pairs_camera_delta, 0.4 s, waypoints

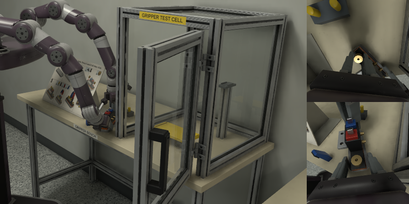R -239 120 1785, 17 35 92, 97 12 -22, 58. L -209 59 1885, -5 95 32, 37 32 -87, 28. Base. Camera 711, 4 -95 -32

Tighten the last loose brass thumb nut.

R: position x=+0 y=+0 z=+0 rotation rx=+0.0 ry=-0.2 rz=+0.0 grip=-18 | L: position x=+0 y=-13 z=-4 rotation rx=+0.6 ry=-6.7 rz=-2.2 | base forward=+0 left=+0 turn_left=+0.0
